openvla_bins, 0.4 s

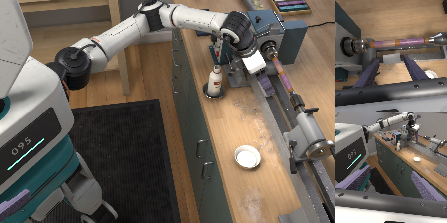R -214 194 619, 38 -36 85, 88 43 -21, 128. L 297 -96 1027, 49 45 75, 22 77 -60, 76. Camera 925, 0 -62 -78

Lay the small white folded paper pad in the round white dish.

128 128 128 128 128 128 255 140 138 145 128 128 128 152
